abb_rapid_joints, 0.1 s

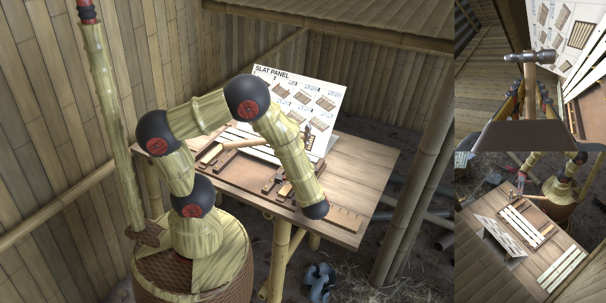R joints 55 -17 74 99 87 101 -67, 436 -107 990, 74 66 16, 14 9 -99, 22. Torso joints 73. Base. Camera -522 -485 1713, 66 44 -61, 54 -84 -2
MoveAbsJ [55.3,-17.1,73.6,99.4,87.4,101.5,-67.1], vmax, fine, tool0;
g_MoveTo 22.1;
Set_torso [73.4];
Set_base [0.0,0.0,0.0];

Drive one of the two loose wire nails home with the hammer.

MoveAbsJ [55.3,-16.8,73.3,98.6,86.8,101.2,-66.8], vmax, fine, tool0;
g_MoveTo 0.4;
Set_base [0.1,-0.1,0.0];
